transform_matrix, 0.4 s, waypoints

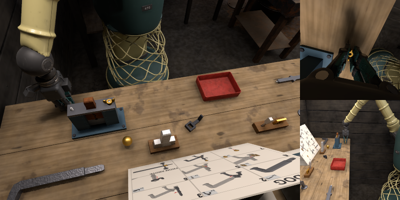R 594 -521 24, 0 0 -100, -97 23 0, 12. Base. Camera 1058 -406 629, -48 25 -84, 43 90 1
matrix: -0.234 -0.972 -0.001 0.594 -0.972 0.234 0.004 -0.521 -0.004 0.002 -1.000 0.024; gripper: 0.012
base: 0.000 0.000 0.000

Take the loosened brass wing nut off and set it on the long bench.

matrix: -0.234 -0.972 0.000 0.594 -0.972 0.234 0.003 -0.521 -0.003 0.000 -1.000 0.020; gripper: 0.032
